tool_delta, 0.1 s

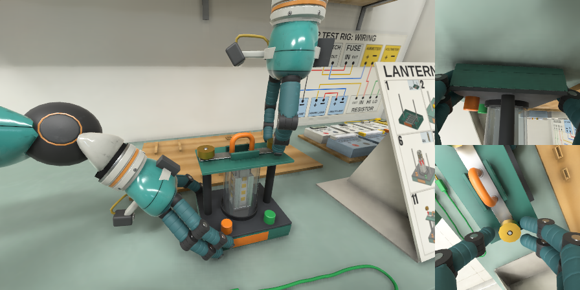R 92 100 250, -1 100 0, 19 0 98, 29, tips 0 -23 145, 12 22 147, -12 22 147. L -11 233 226, 70 70 17, -24 0 97, 103, tips 0 62 146, 12 -59 147, -12 -59 147. Base. Head -16 24. Camera 1077, 0 41 91, 100 0 0

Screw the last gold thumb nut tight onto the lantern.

R499500501500500440499t500502500i500498500m500497500 L500500500500500500486t500462499i500532499m500531499 E500500
